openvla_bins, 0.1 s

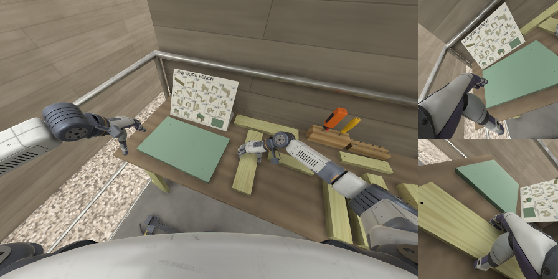R 217 104 768, 0 62 79, -93 -28 22, 87, tips 15 -5 124, 21 97 126, 4 96 125, -12 96 121, -28 96 106. L -292 2 547, 1 61 79, -26 76 -59, 96, tips 15 12 123, 21 -106 124, 4 -106 125, -13 -107 122, -28 -104 102. Base. Head 0 52. Camera 684, 0 -62 -79

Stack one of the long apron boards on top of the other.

128 128 128 128 128 128 180 130 146 121 128 118 127 128 122 128 128 125 129 128 128 128 128 128 128 128 128 128 255 128 128 128 128 128 128 128 128 128 128 128 128 128 128 128 128 128 128 128 128
